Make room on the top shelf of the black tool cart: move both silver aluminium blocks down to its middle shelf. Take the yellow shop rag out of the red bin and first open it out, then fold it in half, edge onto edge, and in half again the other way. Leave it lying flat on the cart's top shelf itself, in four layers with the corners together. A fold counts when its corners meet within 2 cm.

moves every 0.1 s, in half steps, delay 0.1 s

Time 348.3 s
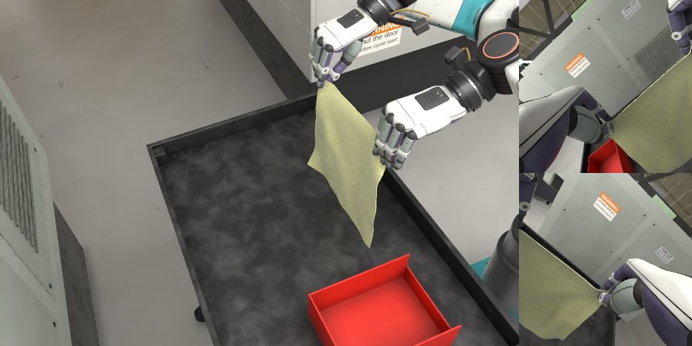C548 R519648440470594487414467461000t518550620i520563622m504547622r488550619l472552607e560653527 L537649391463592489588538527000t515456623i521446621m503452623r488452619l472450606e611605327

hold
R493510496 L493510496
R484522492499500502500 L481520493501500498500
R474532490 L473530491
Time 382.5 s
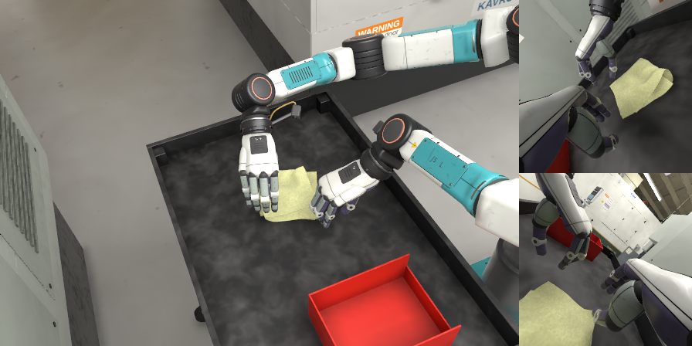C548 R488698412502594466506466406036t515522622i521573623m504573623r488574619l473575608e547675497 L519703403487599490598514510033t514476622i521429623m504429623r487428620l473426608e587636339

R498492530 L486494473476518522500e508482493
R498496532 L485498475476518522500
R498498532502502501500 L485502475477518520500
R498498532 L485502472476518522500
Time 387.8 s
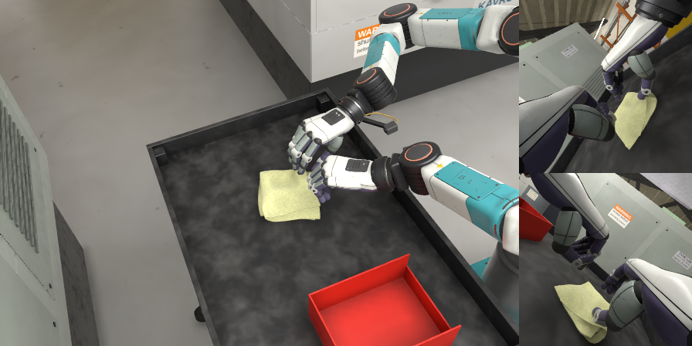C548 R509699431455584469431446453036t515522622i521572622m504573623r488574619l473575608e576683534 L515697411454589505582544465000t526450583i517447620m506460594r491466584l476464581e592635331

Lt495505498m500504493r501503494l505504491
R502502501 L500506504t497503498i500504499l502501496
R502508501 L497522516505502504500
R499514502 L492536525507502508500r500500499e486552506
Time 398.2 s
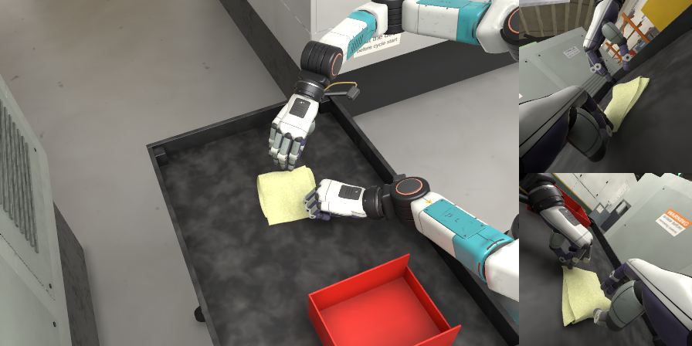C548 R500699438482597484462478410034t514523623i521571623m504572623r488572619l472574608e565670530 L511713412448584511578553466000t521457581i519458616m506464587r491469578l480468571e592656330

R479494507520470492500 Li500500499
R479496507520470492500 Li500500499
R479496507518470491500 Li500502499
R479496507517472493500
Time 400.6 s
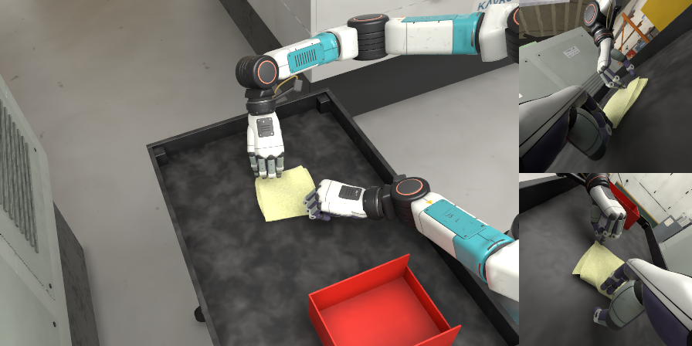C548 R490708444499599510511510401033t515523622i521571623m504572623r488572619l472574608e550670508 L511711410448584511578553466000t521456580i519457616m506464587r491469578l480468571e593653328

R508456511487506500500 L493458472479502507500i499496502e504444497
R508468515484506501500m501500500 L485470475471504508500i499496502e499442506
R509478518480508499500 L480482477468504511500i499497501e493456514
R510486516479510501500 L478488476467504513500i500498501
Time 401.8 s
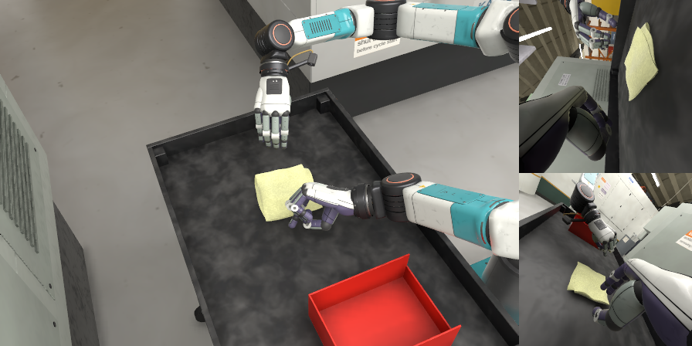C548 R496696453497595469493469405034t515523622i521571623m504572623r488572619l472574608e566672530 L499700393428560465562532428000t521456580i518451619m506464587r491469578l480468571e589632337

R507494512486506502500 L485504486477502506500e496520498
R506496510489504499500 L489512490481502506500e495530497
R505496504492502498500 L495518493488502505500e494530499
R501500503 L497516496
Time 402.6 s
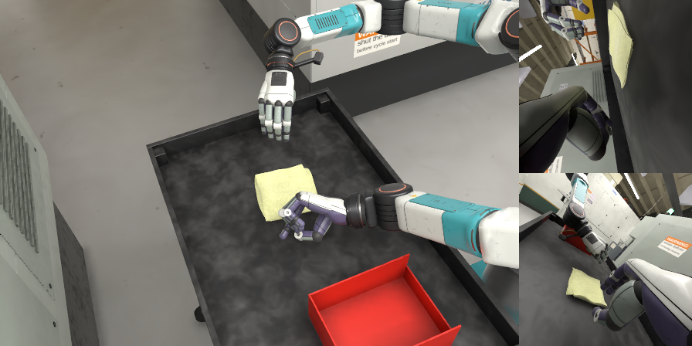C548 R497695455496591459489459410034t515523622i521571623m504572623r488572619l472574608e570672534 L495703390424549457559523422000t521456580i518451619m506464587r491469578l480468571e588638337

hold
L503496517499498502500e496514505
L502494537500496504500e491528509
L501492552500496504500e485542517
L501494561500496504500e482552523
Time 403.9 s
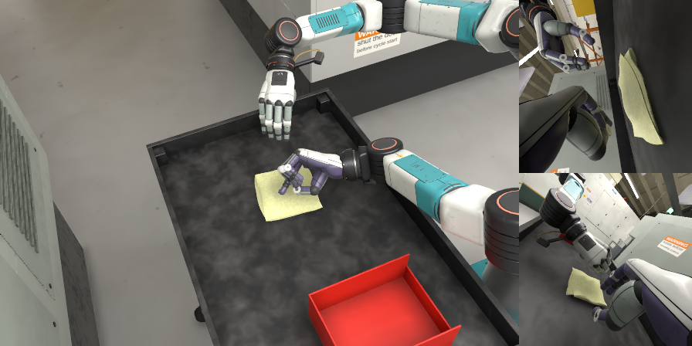C548 R498695455495591459489459410034t515523622i521571623m504572623r488572619l472574608e570671534 L495702418424545453561525425000t521456580i518451619m506464587r491469578l480468571e579652354

hold
hold
R500500500 L497498496508500497500
L495496493516500494500
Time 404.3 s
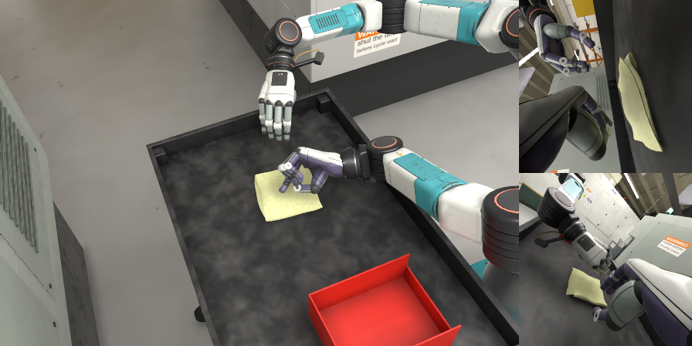C548 R498695455495591459489459410034t515523622i521571623m504572623r488572619l472574608e570671534 L496702418424546454561526425000t521456580i518451619m506464587r491469578l480468571e580652353

L495496488521500493500
L493496488525500490500
L490496484530498488500
L489496481534498485500
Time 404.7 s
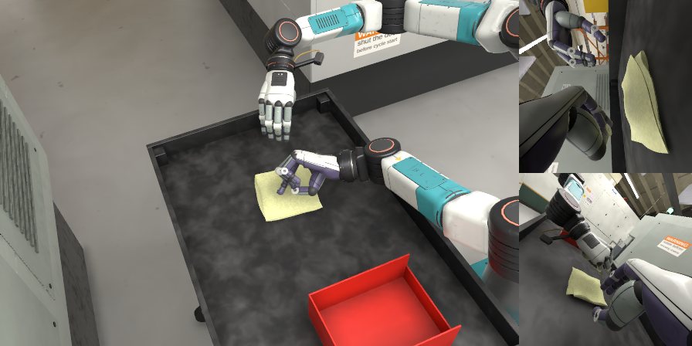C548 R498695455495591459489459410034t515523622i521571623m504572623r488572619l472574608e570671534 L494701416428558462564534431000t521456580i518451619m506464587r491469578l480468571e582654347

L489496481534500485500e511502472
L489494481534500485500
L489494481534500485500
L489496481536500486500
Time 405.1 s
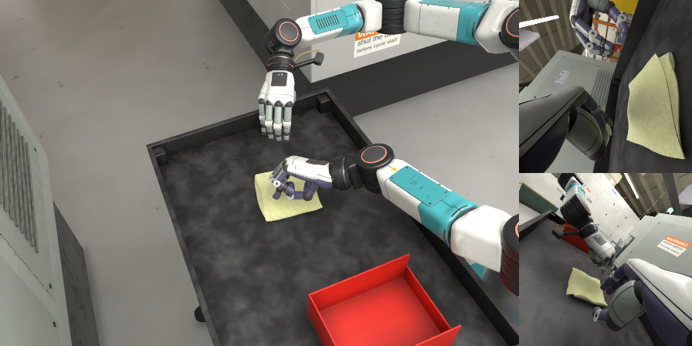C548 R498695455495591459489459410034t515523622i521571623m504572623r488572619l472574608e570671534 L491701413436574479569543442000t521456580i518451619m506464587r491469578l480468571e585656341

L489498481534498485500
L490500484531498486500
L491504487528500489500
L493510488524500492500
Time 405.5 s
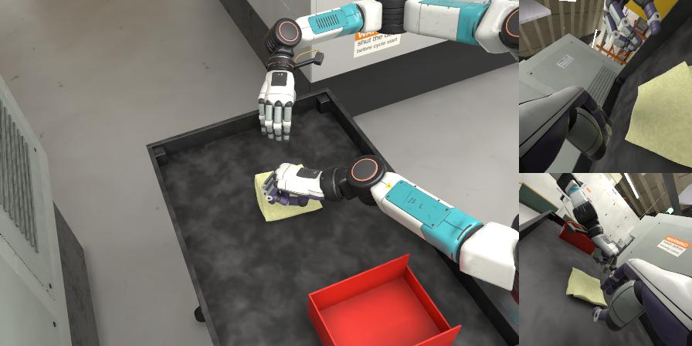C548 R498695455495591459489459410034t515523622i521571623m504572623r488572619l472574608e570671534 L489702410445583499574549454000t521456580i518451619m506464587r491469578l480468571e587659337

L494514490519500494500
L495522496514500494500
L496526498
L499528502503500499500e499518506
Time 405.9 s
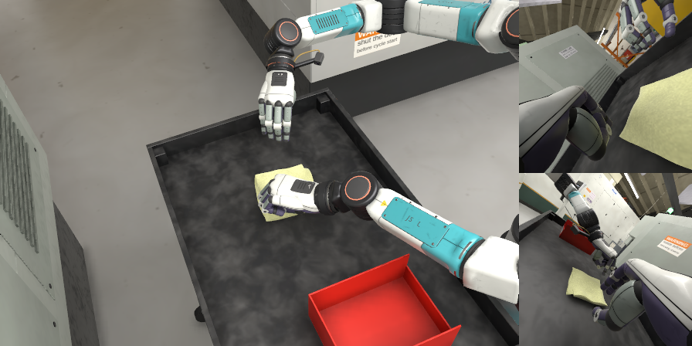C548 R498695455495591459489459410034t515523622i521571623m504572623r488572619l472574608e570671534 L488706408449586510577550461000t521456580i518451619m506464587r491469578l480468571e588663336

L500530504
L500528504
L499516502
hold
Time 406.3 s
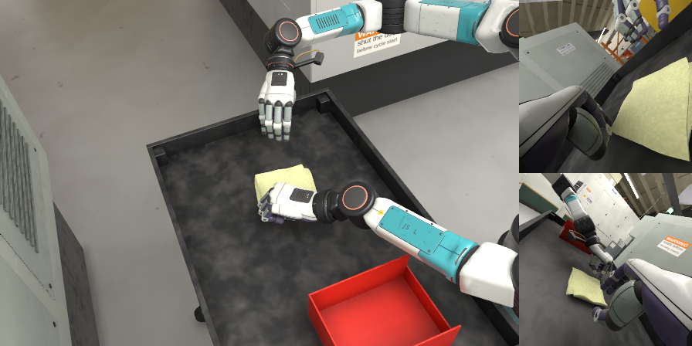C548 R498695455495591459489459410034t515523622i521571623m504572623r488572619l472574608e570671534 L488712409449586510577550461000t521456580i518451619m506464587r491469578l480468571e588667338

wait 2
L501500498
hold
L502502501
L502502501
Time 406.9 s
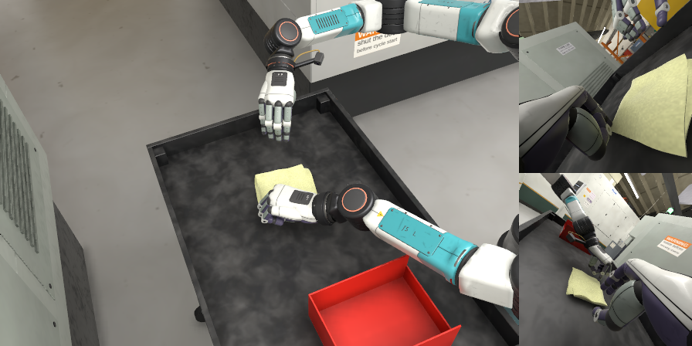C548 R498695455495591459489459410034t515523622i521571623m504572623r488572619l472574608e570671534 L488712409449586510577550461000t521456580i518451619m506464587r491469578l480468571e588667338

L500502500
hold
L502502501
hold
L500502500i499500500
L498504499
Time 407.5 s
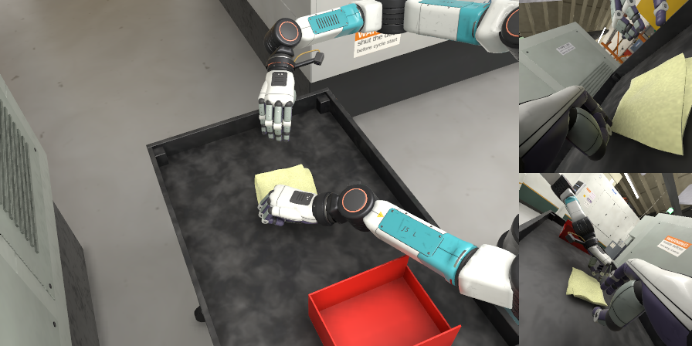C548 R498695455495591459489459410034t515523622i521571623m504572623r488572619l472574608e570671534 L488713409449585510577551461000t521456580i518450619m506464587r491469578l480468571e588668338

L496502500
L494502499
L491502500
L489502499
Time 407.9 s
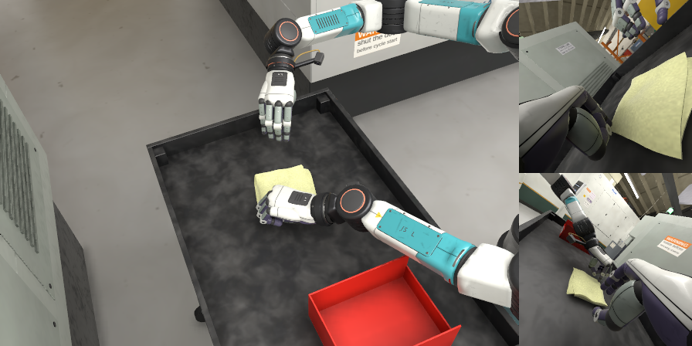C548 R498695455495591459489459410034t515523622i521571623m504572623r488572619l472574608e570671534 L486713409449585510577551461000t521456580i518450619m506464587r491469578l480468571e588668339

L489502499
L491502500
L493502501
hold
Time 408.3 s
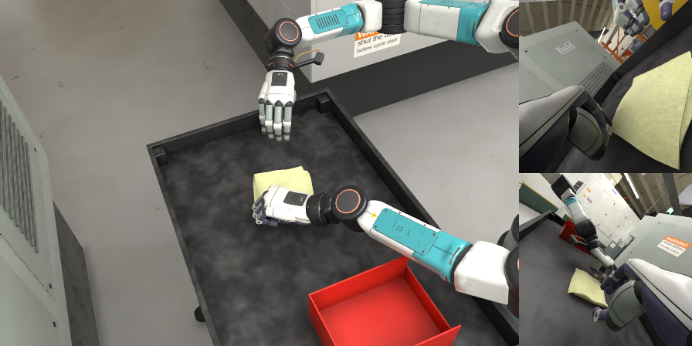C548 R498695455495591459489459410034t515523622i521571623m504572623r488572619l472574608e570671534 L485713409449585510577550461000t521456580i518450619m506464587r491469578l480468571e587667340

hold
hold
L502480496
L504460491
L509452487493498501500
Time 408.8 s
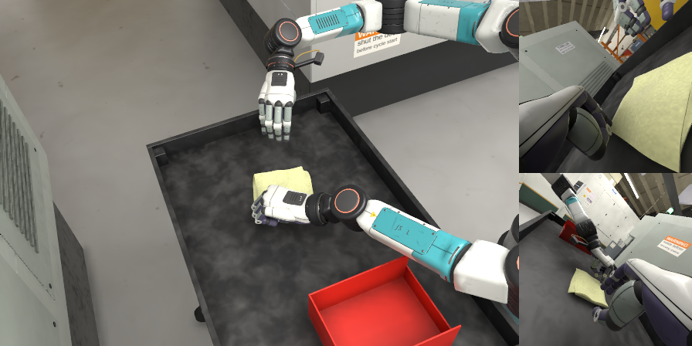C548 R498695455495591459489459410034t515523622i521571623m504572623r488572619l472574608e570671534 L485710408449586510577550461000t521456580i518450619m506464587r491469578l480468571e587664338

L513458486483496503500
L517470488476496504500
L520484487471494504500
L521492488467494504500e496464505
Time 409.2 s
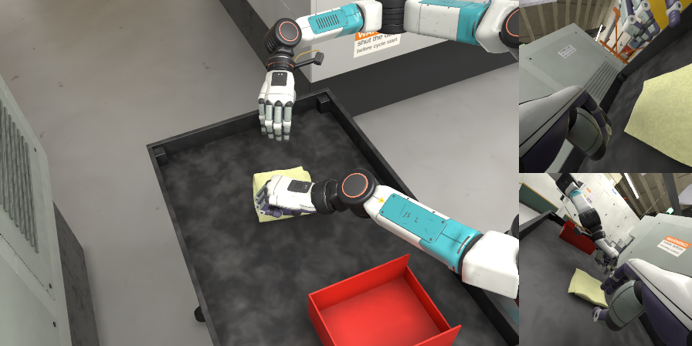C548 R498695455495591459489459410034t515523622i521571623m504572623r488572619l472574608e570671534 L488703405447585497577546457000t521456580i518450619m506464587r491469578l480468571e587657336

L522498491465494503500e493464510
L522500491467492504500e491472513
L520502490467492504500
L520500490465494503500
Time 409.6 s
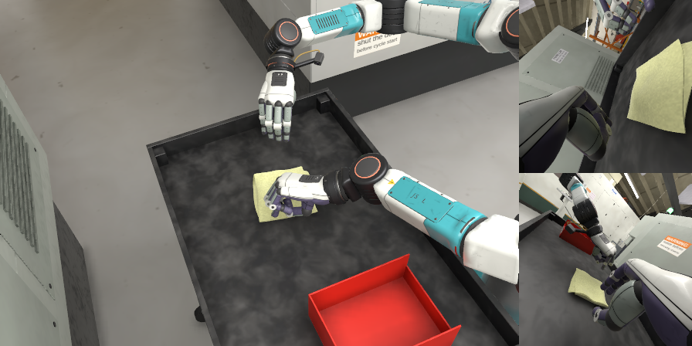C548 R498695455495591459489459410034t515523622i521571623m504572623r488572619l472574608e570671534 L492703402445579473578537450000t521456580i518450619m506464587r491469578l480468571e586650339

L522502491465494503500
L523502489464492505500
L521502488467492504500
L519502489467494504500e490482524
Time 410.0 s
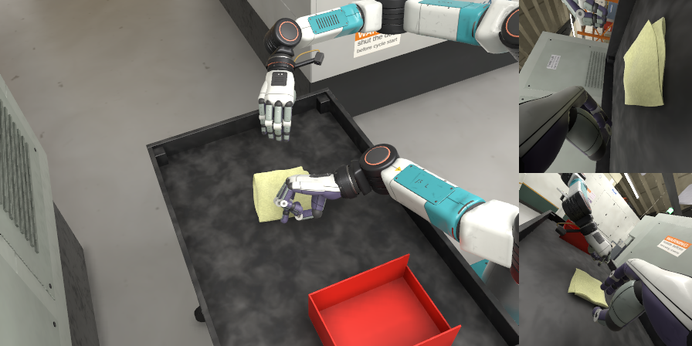C548 R498695455495591459489459410034t515523622i521571623m504572623r488572619l472574608e570671534 L497703398445567450580525446000t521456580i518450619m506464587r491469578l480468571e584647343

L520502492467494504500e490484526
L518504491472494502500e490490524
L515508492477494502500
L512510493480496504500
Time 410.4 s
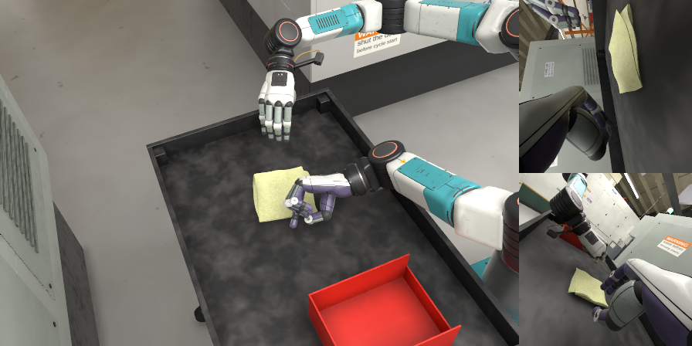C548 R498695455495591459489459410034t515523622i521571623m504572623r488572619l472574608e570671534 L501703395446553434582515445000t521456580i518450619m506464587r491469578l480468571e582644348

L511516496486498502500e495520511
L504522495491498500500e498536499
L502526496e498536499
L501518498
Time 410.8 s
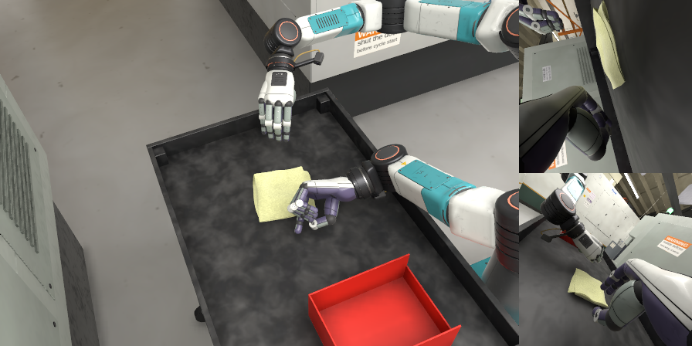C548 R498695455495591459489459410034t515523622i521571623m504572623r488572619l472574608e570671534 L503707394447545429583510445000t521456580i518450619m506464587r491469578l480468571e581650349

hold
hold
hold
R498500490506494501500 L504488502
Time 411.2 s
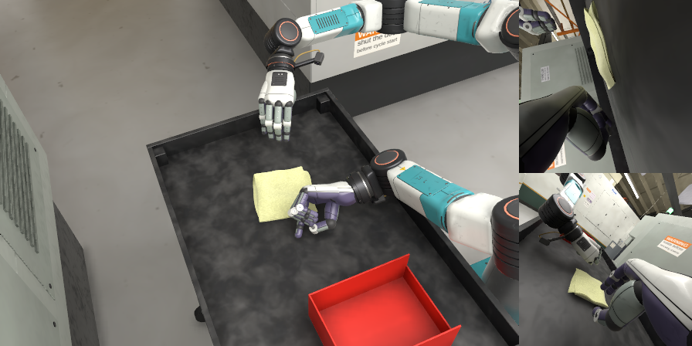C548 R498695455495591459489459410034t515523622i521571623m504572623r488572619l472574608e570671534 L503708394447545429583511445000t521456580i518450619m506464587r491469578l480468571e581651349

R495502478513488500500 L505474503
R493504468518486500500 L509462500504500500500
R493506465521484499500 L513458500511502496500
R494506466521484499500 L522456500521504493500
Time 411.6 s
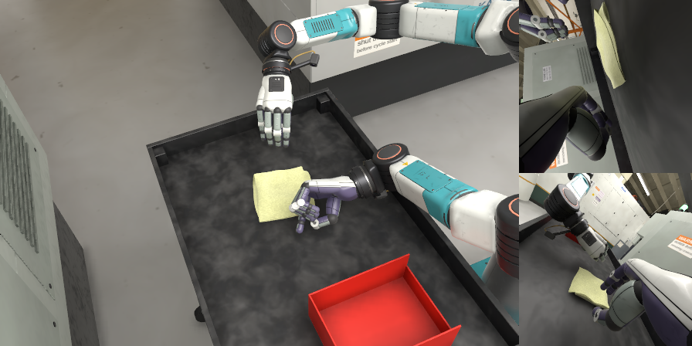C548 R496696450498595468497468405034t515523622i521571623m504572623r488572619l472574608e562673526 L504703395447548430583512445000t521456580i518450619m506464587r491469578l480468571e583647345

R495506469520486501500 L529460496530506493500e528474447
R496506476514490503500 L532468493536506491500e533482442
R498506486508492502500 L532474493536508491500e536494440
R498506490506494501500 L531480495536508491500e536500444
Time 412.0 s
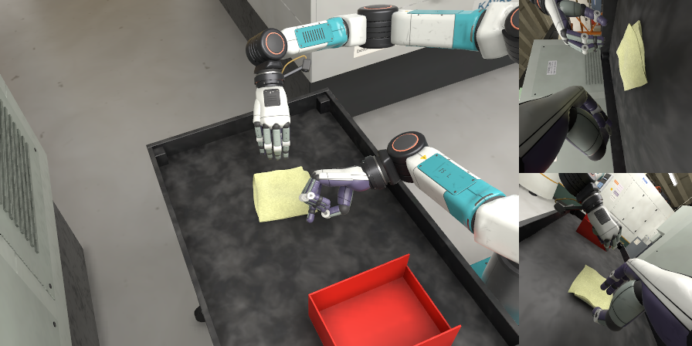C548 R495698445500598480506480402034t515523622i521571623m504572623r488572619l472574608e557672519 L510695394447566446581519445000t521456580i518450619m506464587r491469578l480468571e590643333

R499506488506496501500 L529482494536508491500
R499506488506496501500 L529482494535508488500
R498506490506496501500 L530484493535506488500
R498506490506496501500 L529484494536506491500
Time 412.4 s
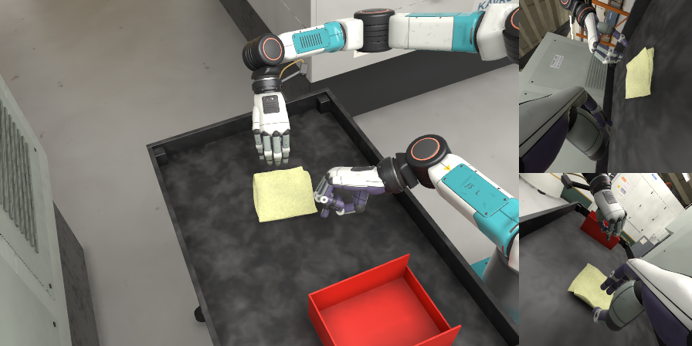C548 R495700443501599485510485402034t515523622i521571623m504572623r488572619l472574608e554673515 L517692394451581469580528446000t521456580i518450619m506464587r491469578l480468571e598644322

R498506490508494502500 L529484494536508491500
R499504488506494501500 L530484493536508491500
R499504488506496501500 L529484492534508490500e545504462
R499506493506496501500 L525486494531506491500e540502468
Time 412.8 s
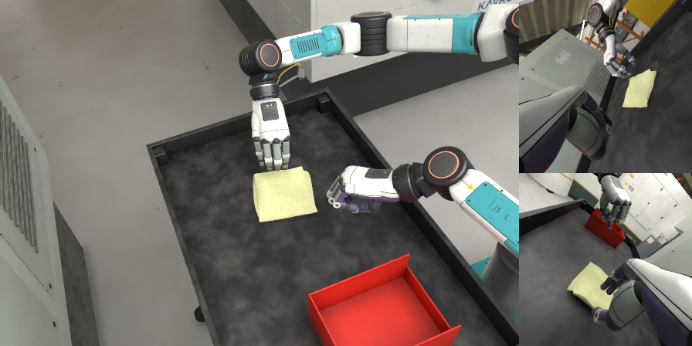C548 R494701440501600490514490401034t515523622i521571623m504572623r488572619l472574608e552672512 L524689394456590495579536451000t521456580i518450619m506464587r491469578l480468571e608647312

R499506493504496500500 L522488495529506492500
R499510493504496500500 L521492494524506492500
R500512496504498502500 L516490494519504494500
R501520498 L512492495512502497500
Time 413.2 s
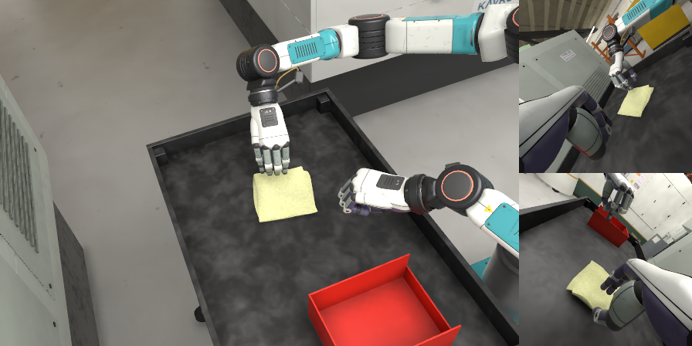C548 R494703439501600494517494402034t515523622i521571623m504572623r488572619l472574608e551672509 L529686393462591515579541455000t521456580i518450619m506464587r491469578l480468571e615648307

R501526498 L507492495507502499500
R501530498500498500500 L504494495
R500528500 L504494497
R500516500 L503496499
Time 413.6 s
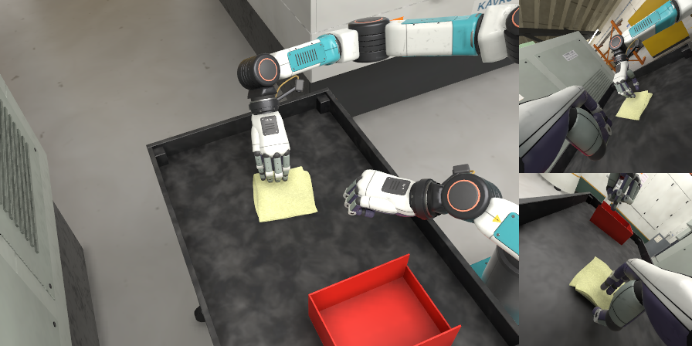C548 R494709439501600495518495402034t515523622i521571623m504572623r488572619l472574608e552675509 L530685392463591520579542456000t521456580i518450619m506464587r491469578l480468571e617648306

hold
hold
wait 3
R501498503
hold
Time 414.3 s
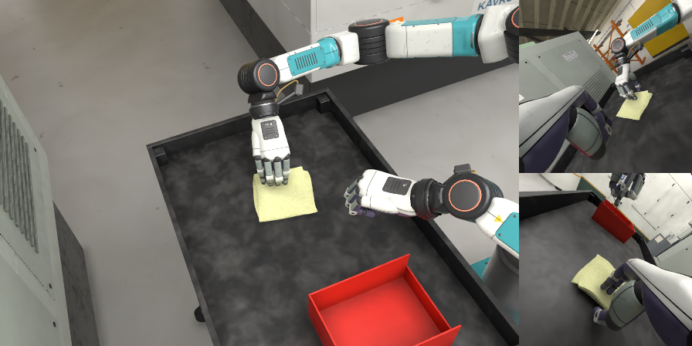C548 R494711439500600495518495402034t515523622i521571623m504572623r488572619l472574608e552675509 L530685392463591520579542456000t521456580i518450619m506464587r491469578l480468571e617647306

hold
hold
R501500498
R501504498
R500504500
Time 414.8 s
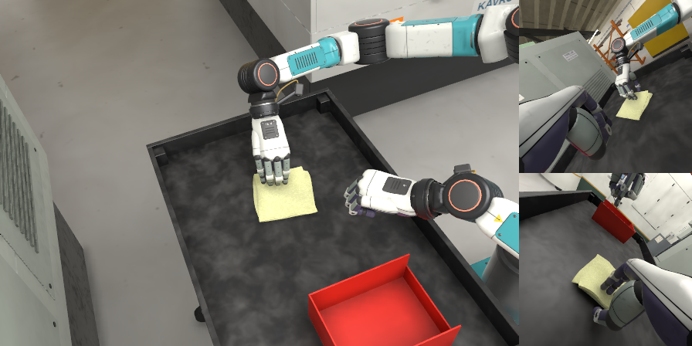C548 R494711439500600495518495402034t515523622i521571623m504572623r488572619l472574608e552675509 L530685392463591520579542456000t521456580i518450619m506464587r491469578l480468571e617647306

R500504500
R502504501
R502506501
hold
hold
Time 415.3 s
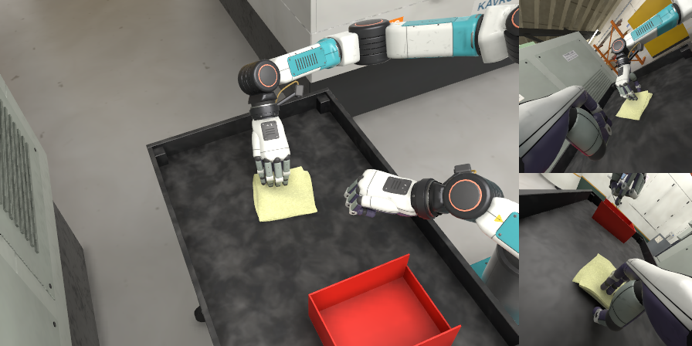C548 R494711439500600494518494402033t515523622i521571623m504572623r488572619l472574608e552675509 L530685392463591520579542456000t521456580i518450619m506464587r491469578l480468571e617647306

Rt501505500i500495500m500496500r500497500l500498500
Rt500506500i500493500m500494500r500495500l500497500
Ri500493500r500495500l500496500
Rt500506500i500492499m500494500r500495500l500495500
Rt500505500i500493499m500494500r500495500l500495500
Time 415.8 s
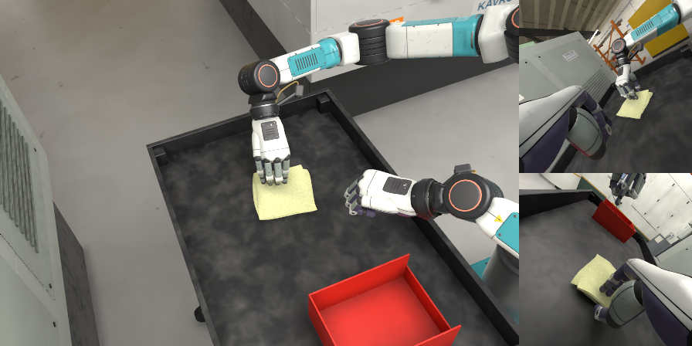C548 R494711439500600494518494402022t515529622i521564623m504566623r488567619l472569608e552675509 L530685392463591520579542456000t521456580i518450619m506464587r491469578l480468571e617647306

Rt500506500m500494500r500495500l500495500
Rt500506499i500495499m500493499r500495500l500495500
Rt500506499i500495499m500498499r500495500l500495500
R501506503t500506499r500495500l500495500
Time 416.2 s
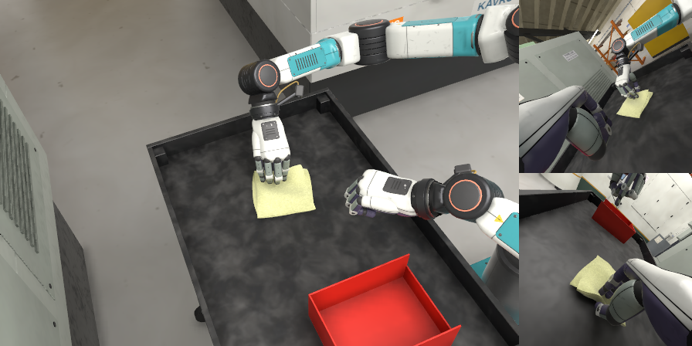C548 R494711438500600494518494402012t515533622i521557622m504563624r488560619l472563608e552676509 L530685392463591520579542456000t521456580i518450619m506464587r491469578l480468571e617647306

Ri500495499r500495500l500495500
Rt500506500r500495500l500494499
Rt500501500i500495499m500499500r500495500l500494499
Rt500501499i500495499r500495500
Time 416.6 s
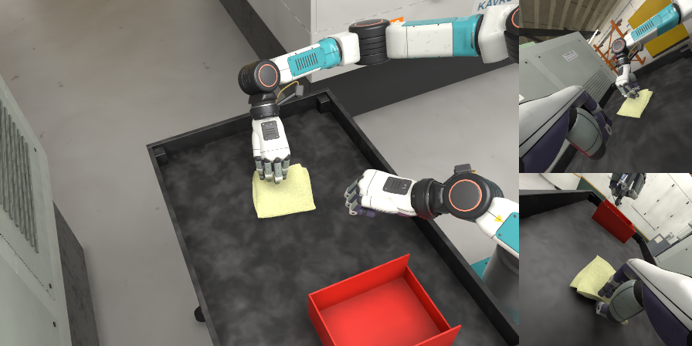C548 R494711439500600494518494402010t515534623i521554621m504564623r488554620l472556607e552675509 L530685392463591520579542456000t521456580i518450619m506464587r491469578l480468571e617647306

R500504500r500495500l500499500
Rt500504499i500498500
Rt501510497i499498499m500498499r500500499l501500500
R501504503t501514496i499496499m500497499
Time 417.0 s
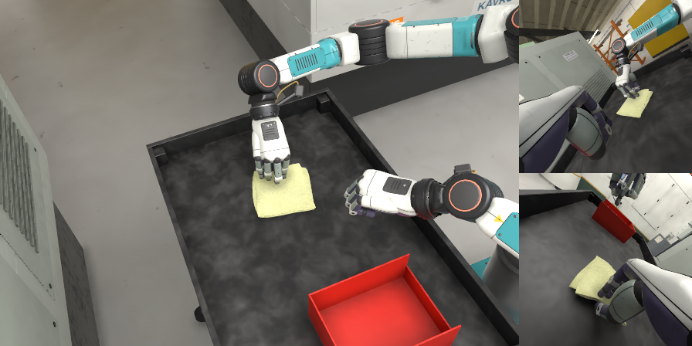C548 R494711439500600494518494402010t515533623i521553621m504563623r487551620l472555607e552675509 L530685392463591520579542456000t521456580i518450619m506464587r491469578l480468571e617647306

Rt502516495i499493498m500496499r500501500
Rt502515495
hold
Rl500499500
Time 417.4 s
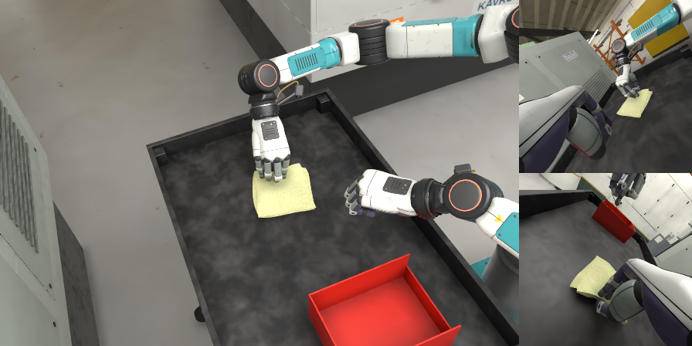C548 R494711439500600494518494402006t515535622i521553621m504559622r487553620l473554607e552675509 L530685392463591520579542456000t521456580i518450619m506464587r491469578l480468571e617647306

Rt501515495
hold
R500492500r500498499
R501482498i500492497
R503468495
R503456495m500499500
